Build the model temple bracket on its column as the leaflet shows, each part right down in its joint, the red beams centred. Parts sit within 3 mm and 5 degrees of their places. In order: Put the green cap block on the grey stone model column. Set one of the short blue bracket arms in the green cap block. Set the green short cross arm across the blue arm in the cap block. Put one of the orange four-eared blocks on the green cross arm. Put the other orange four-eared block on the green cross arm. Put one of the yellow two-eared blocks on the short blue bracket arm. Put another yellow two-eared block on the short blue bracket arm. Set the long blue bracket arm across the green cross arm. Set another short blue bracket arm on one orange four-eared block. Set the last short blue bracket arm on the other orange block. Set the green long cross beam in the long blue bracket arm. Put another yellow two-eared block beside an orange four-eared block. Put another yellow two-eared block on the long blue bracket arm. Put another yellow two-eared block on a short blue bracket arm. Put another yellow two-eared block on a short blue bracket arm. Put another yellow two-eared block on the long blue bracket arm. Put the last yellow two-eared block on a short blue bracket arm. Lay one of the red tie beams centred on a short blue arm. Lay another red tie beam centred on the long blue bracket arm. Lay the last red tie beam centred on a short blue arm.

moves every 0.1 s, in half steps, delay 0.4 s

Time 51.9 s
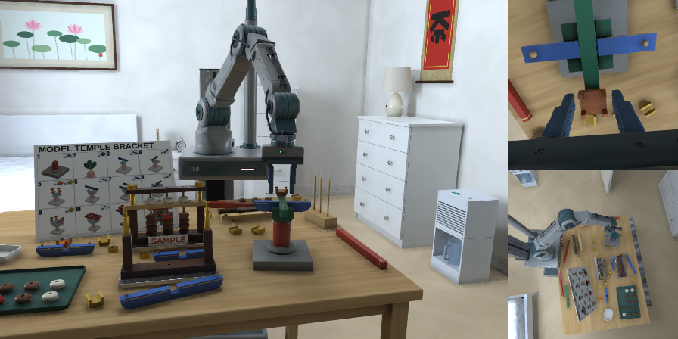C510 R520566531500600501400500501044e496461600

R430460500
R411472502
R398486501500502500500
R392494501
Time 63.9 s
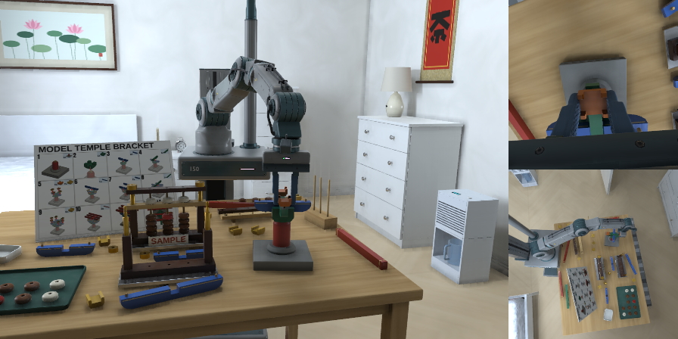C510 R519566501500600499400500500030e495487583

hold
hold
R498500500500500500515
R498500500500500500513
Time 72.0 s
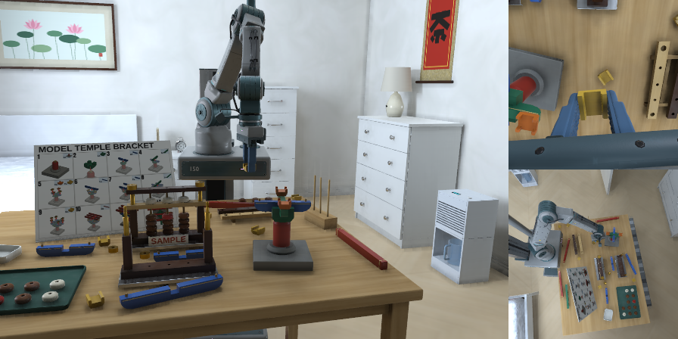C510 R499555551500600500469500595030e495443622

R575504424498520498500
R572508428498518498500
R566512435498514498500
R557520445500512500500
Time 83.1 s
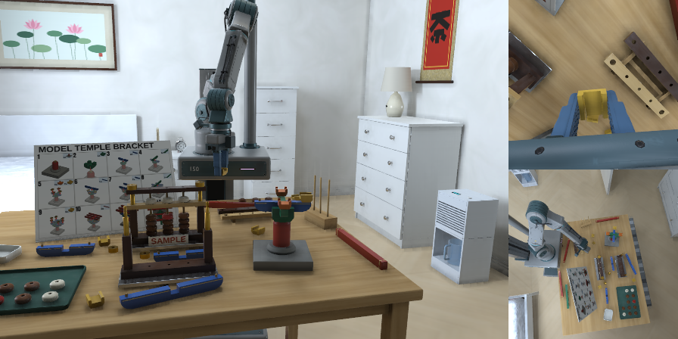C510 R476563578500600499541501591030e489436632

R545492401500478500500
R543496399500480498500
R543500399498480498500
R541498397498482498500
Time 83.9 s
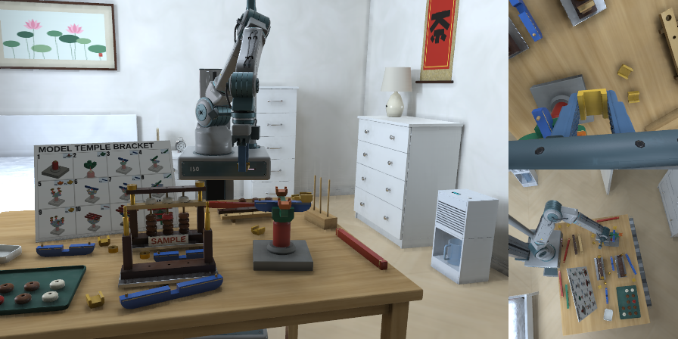C510 R495554540500600500512500599030e499448617

R523530444
R515538463
R508538481498498500500
R503532492
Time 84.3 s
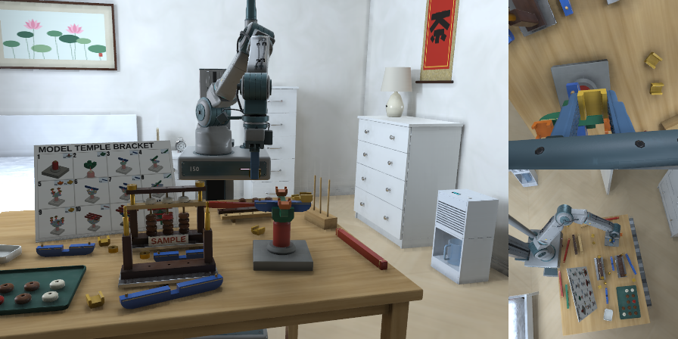C510 R502555522500600500502500600030e502460604

R500522498
hold
hold
hold
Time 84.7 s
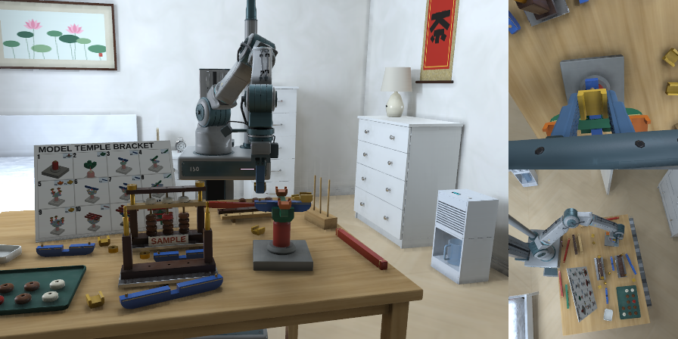C510 R505562515500600500500500600030e502469597

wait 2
R500502502
R498504502500502502500
R498506502
R500508500
R500508500
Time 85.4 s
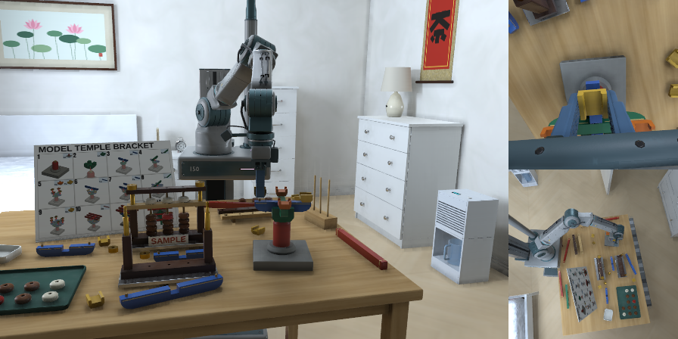C510 R505565515500600500499500600030e502471596

R500506500
R498506500
R500506500
R500506500
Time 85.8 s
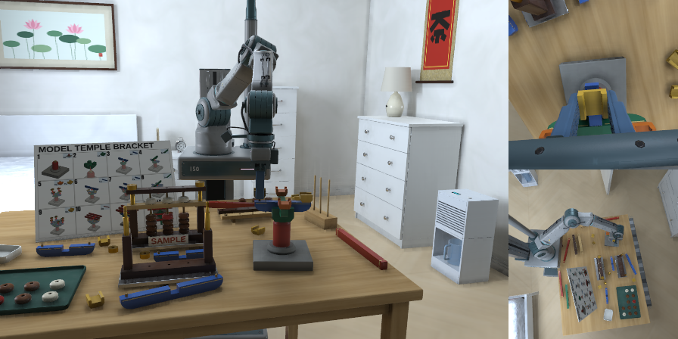C510 R505566515500600500500500600030e503471596

R500506500e506506499
Re506506501
hold
hold
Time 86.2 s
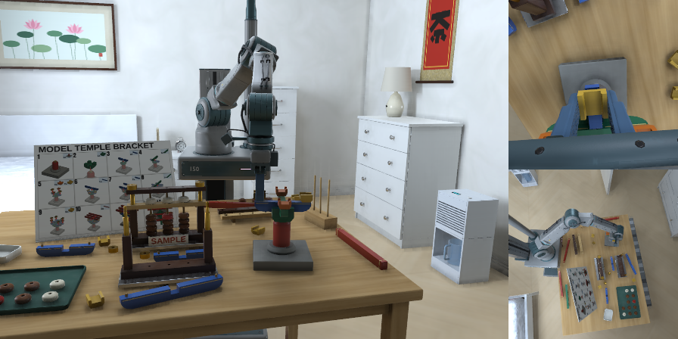C510 R505567515500600500500500600030e503472595

hold
hold
hold
R498500500
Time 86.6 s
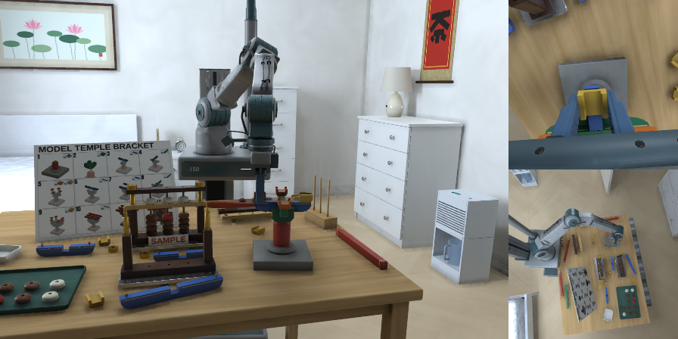C510 R505568515500600500500500600030e504473595

hold
R498500500
hold
hold
hold
R500500500500500500514
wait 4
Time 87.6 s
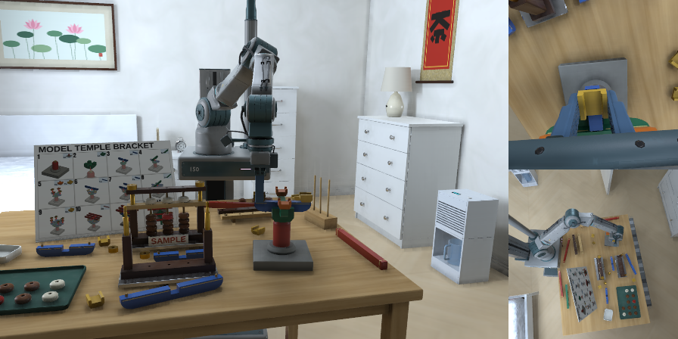C510 R505568515500600500500500600030e504473595

hold
R500488500
R500476502
R500460502
R498452500500498500503
R489444491500496500500
R477442486500492500495
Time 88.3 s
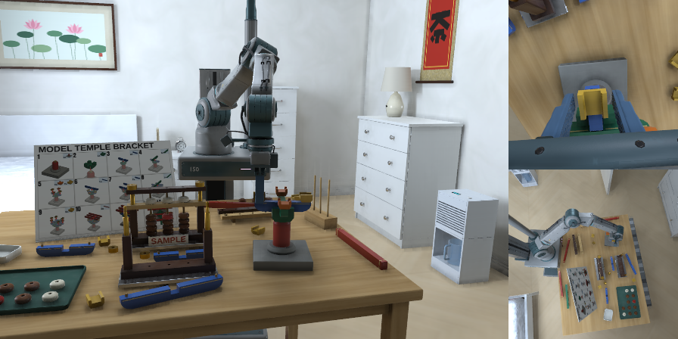C510 R505567515500600500500500600044e504472596

R460450476500486500500
R450462472500482500495
R450476470500482498496
R456484472500486498500
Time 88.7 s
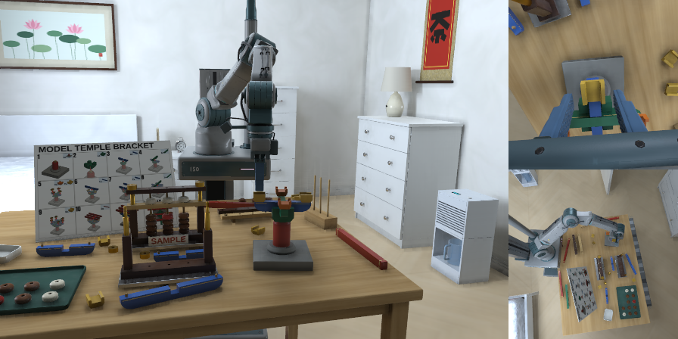C510 R504558515500600500499500600047e502468597

R464490479500490500500
R471492483500494502500
R485496491500496500500
hold
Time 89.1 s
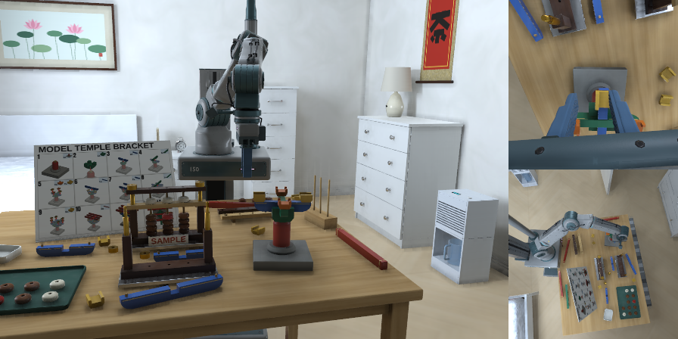C510 R495550509500600499488501599037e495467595

hold
hold
hold
hold
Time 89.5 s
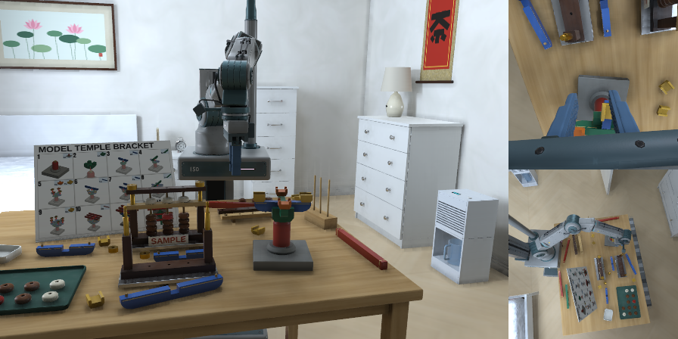C510 R489548506500600499483501599037e492469592

R498498502
R496498504 B502500501
R495500508500502500500 B504500503
R495502512 B506500504
R495502514 B508500506
R492498517 B509500508
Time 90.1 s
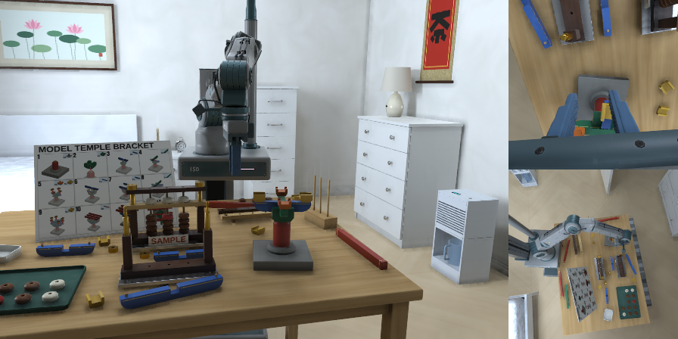C510 R489548506500600499483501598037e491469592

R490500519 B510500509
R488500521500502500500 B511500509
R484500523 B513500510
R478500524500504500500 B514500511
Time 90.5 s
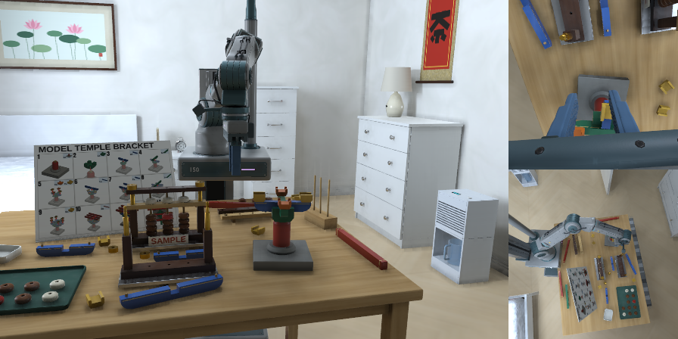C510 R489548506500600499483501599037e492467591

R476500526 B515500511
R475498528500504500500 B516500511
R472498528500504500500 B517500512
R471500530500504500500 B517500513
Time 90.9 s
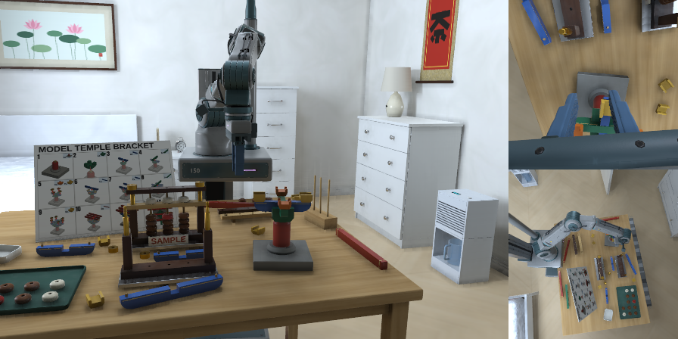C510 R491548507500600499481501598037e494463591

R471500532500504502500 B518500513
R471498532500506502500 B518500513
R469500529502506500500 B518500513
R469500529502504500500e495482516 B517500513
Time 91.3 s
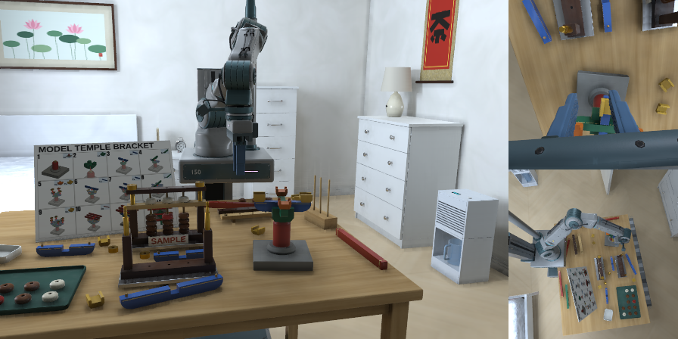C510 R492548507501600499481501598037e496458589

R467500529500504500500e497482516 B517500513
R470498527500504500500 B517500512
R470500527500506500500 B516500512
R470500523 B515500511
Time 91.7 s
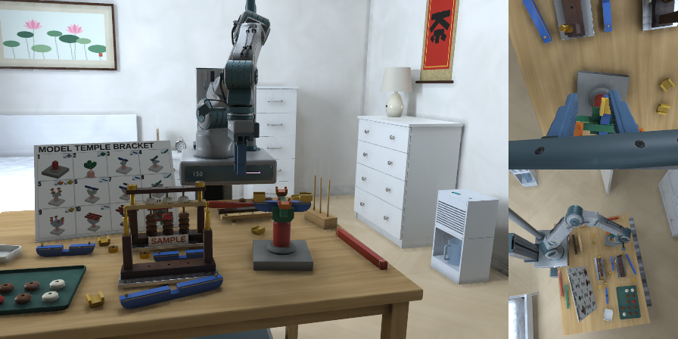C510 R492548507500600499481501598037e498453587

R472500524500504500500 B515500511
R474500522500504500500 B514500510
R474500520500504500500 B512500509
R476498520500504500500 B511500507
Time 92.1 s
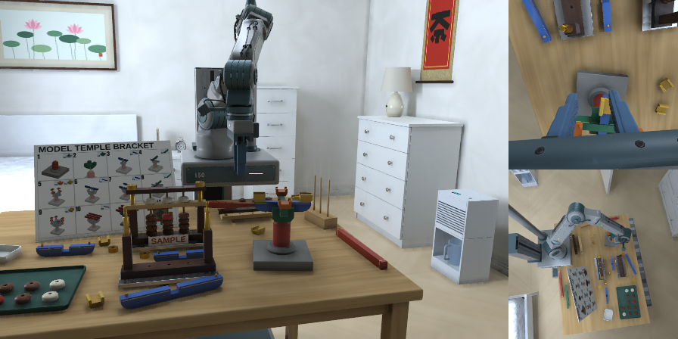C510 R492548507500600499481501598037e500449585

R477498516500504500500 B510500506
R479500510502504500500 B508500505
R483502509 B506500504
R487498509500502500500 B504500503
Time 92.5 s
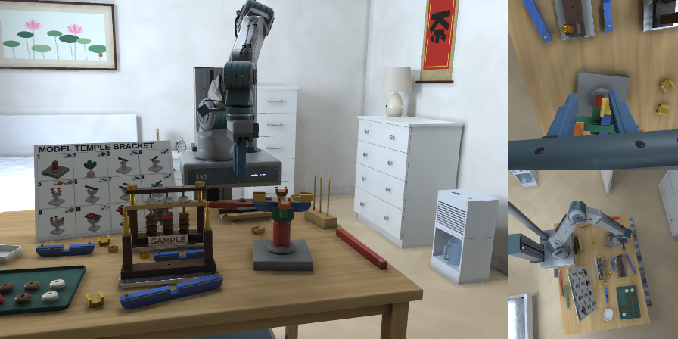C510 R492548506500600499481501598037e500446583

R490498505 B503500502
R492500501500502500500
R492500499
hold
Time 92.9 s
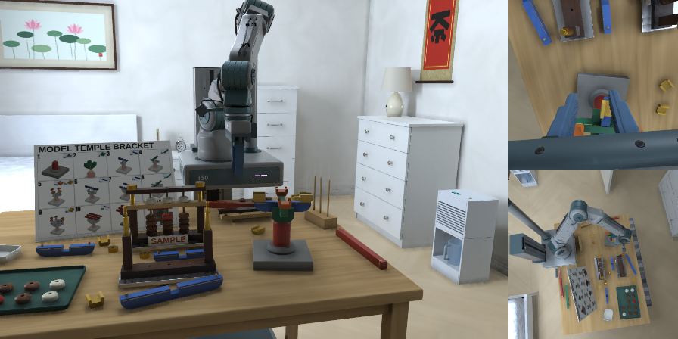C510 R491548506500600500482500598037e500445582

R496500500500502500500
R498500500
hold
hold
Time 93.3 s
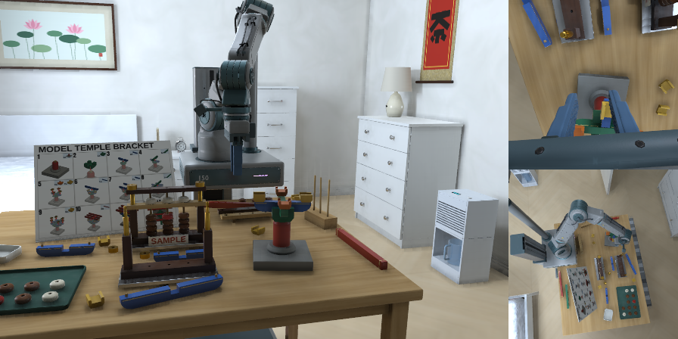C510 R490548506500600500482501598037e500444581

hold
hold
R493500491
R486502481500498500500
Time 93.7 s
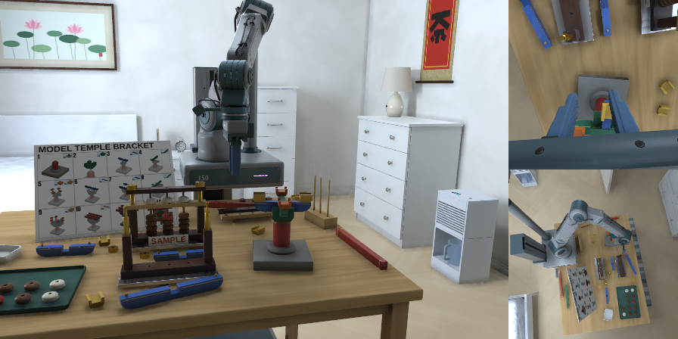C510 R489548506500600499483501599037e500444581

R479504468500496500500
R474504458500494500500
R466504449500494500500
R459506440500492500500
R454508430500488500500
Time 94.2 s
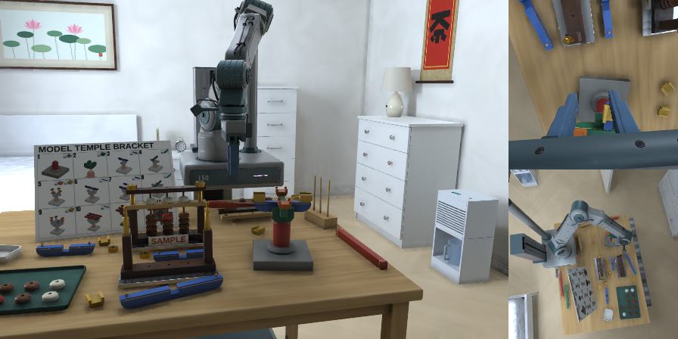C510 R488548504500600500483501598037e500445580

R448510423500484500500
R445520419498484500500
R445532417498482500500
R449548421498482500500
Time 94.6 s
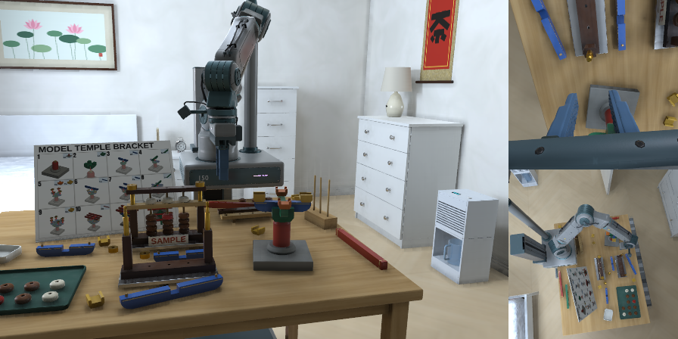C510 R481549494500600500478500598037e497451571

R452562430500482500500
R463580445500484500500
R471592459498486500500
R486600475498488500500
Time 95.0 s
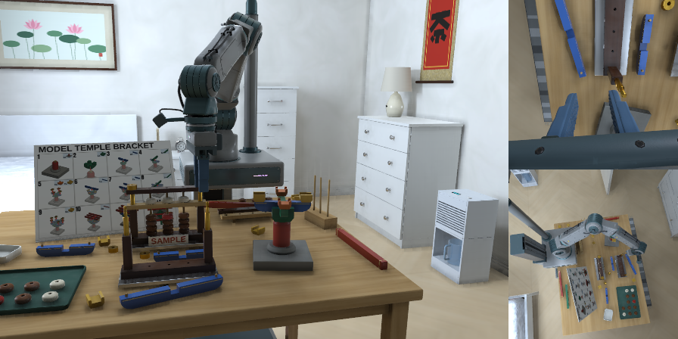C510 R470553478500600500467500594037e490461558

R493596487498492500500
R500588496
R498576500
R500564500
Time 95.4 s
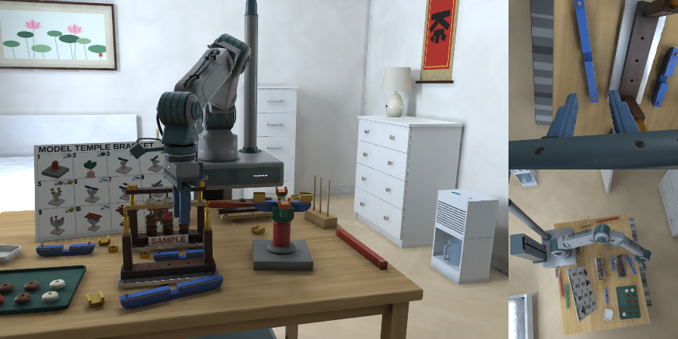C510 R462568467500600500456500590037e483477545

R500556500
R502544500
R500532500
R500518500
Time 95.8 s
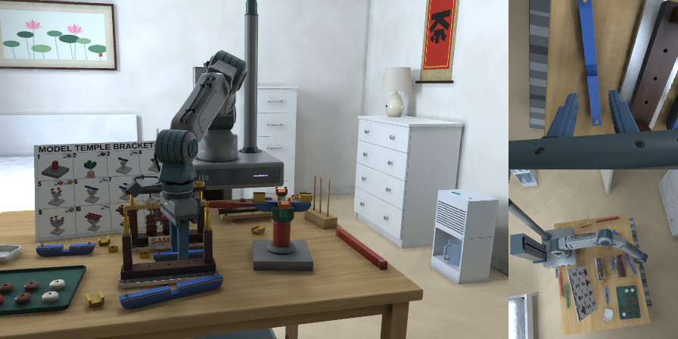C510 R461587465500600500453500588037e481488541

hold
hold
hold
hold
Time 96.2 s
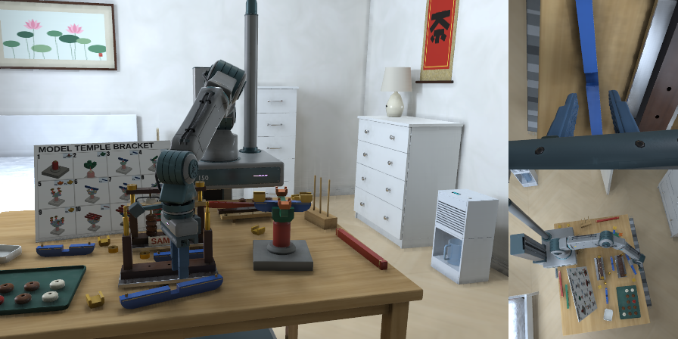C510 R461596465500600500453500588037e480493539

hold
R502500500
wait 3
R498508500500500500503
R498518500500500500497
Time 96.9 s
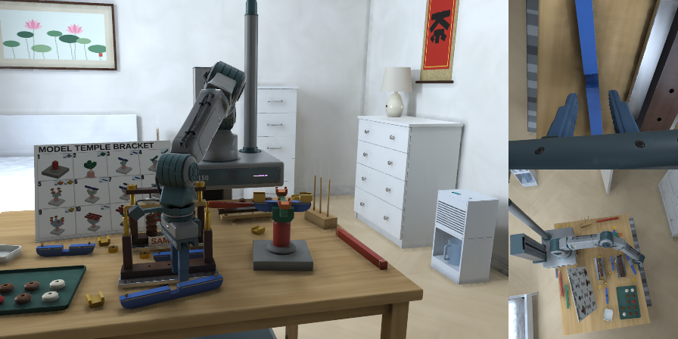C510 R461597465500600499453501588037e480494539

R498526500
R498528500
R498526500e505522494
R500524500
R502522500
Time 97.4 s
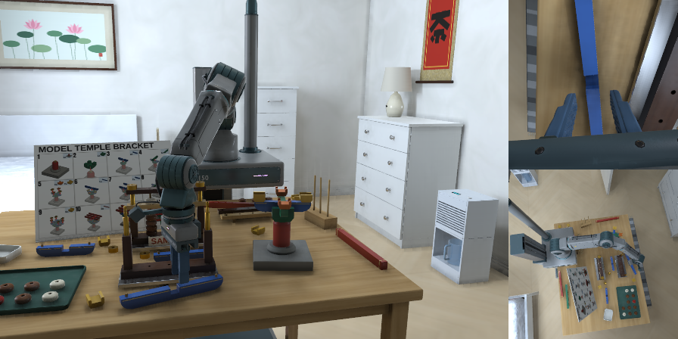C510 R461599465500600499453501588038e480495538

R500516500
hold
hold
R500500500
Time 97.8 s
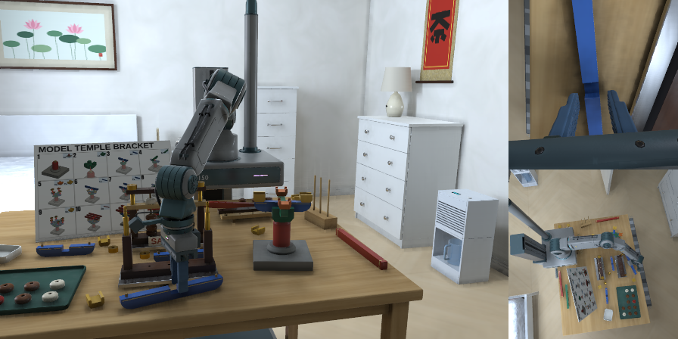C510 R461604465500600500453501588034e481499537

R500500500500500500493
hold
R500500500500500500493
hold
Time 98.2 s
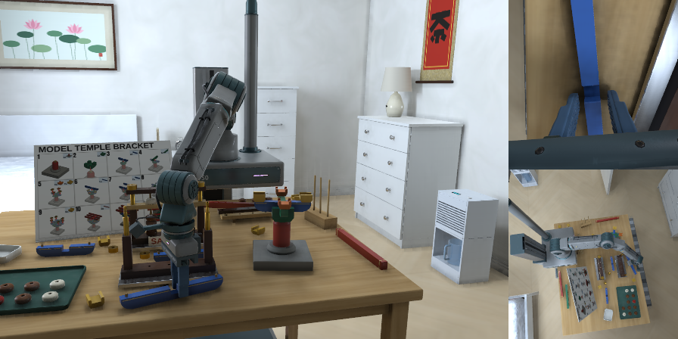C510 R461606465500600499453501588034e480501537

R500500500500500500493
hold
R500500502500500500493
hold
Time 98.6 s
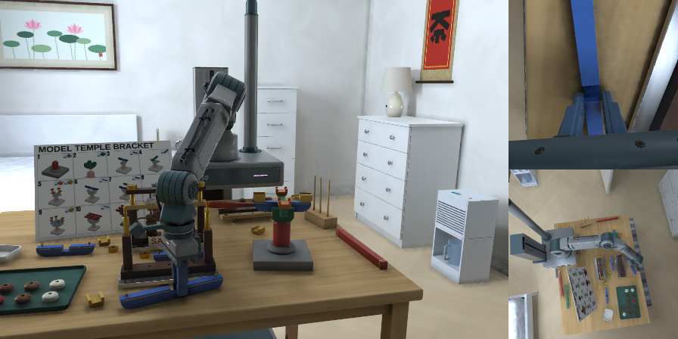C510 R461606465500600499453501588020e480501537

R500500500
R500500500500500500504
hold
hold
hold
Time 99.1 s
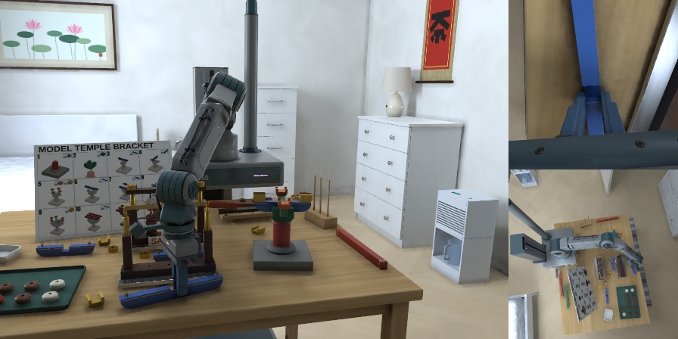C510 R461606465500600500453501588017e481500537

hold
R500488500
R500474500
R500458500
R500448500
R500438500
R500428500
R500416500
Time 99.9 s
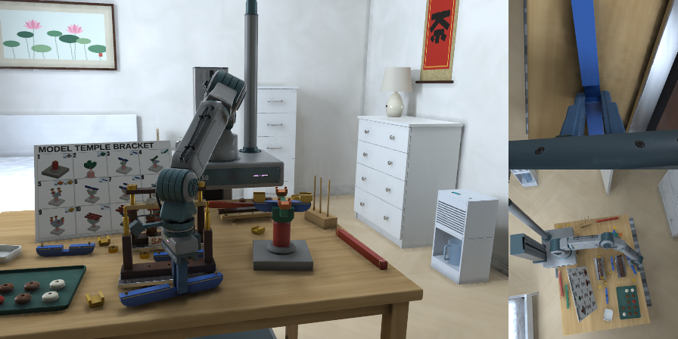C510 R461604465500600499453501588017e481499537

R500406498
R500400500500502500500
R502396502500504500500
R505394508500508500500
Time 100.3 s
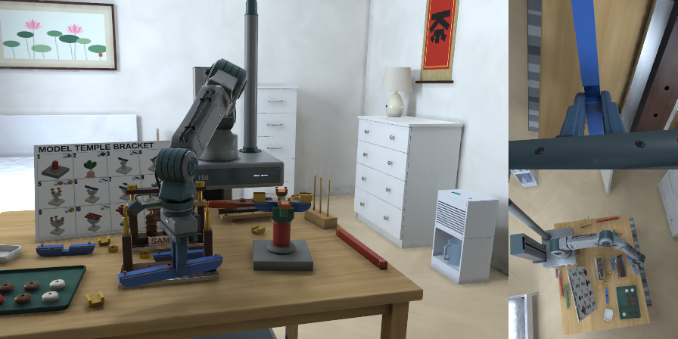C510 R461592465500600499453501588017e481491539

R513396513502510500500
R526402522502514500500
R539412532500516500500
R556434547500516500500
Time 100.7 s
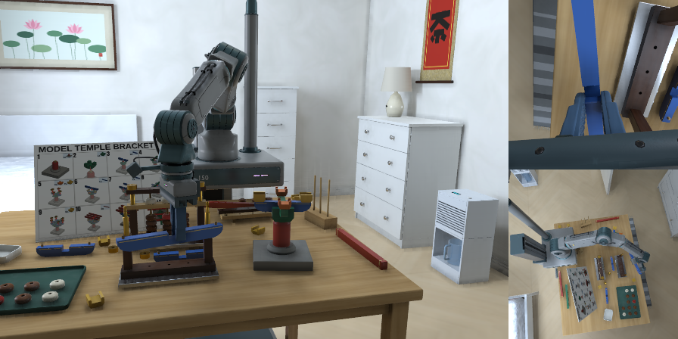C510 R461572465501600499454501589017e482480544

R569456556500516500500e551448555
R579480563502518500500
R583494565502518500500
R582502567502518500500
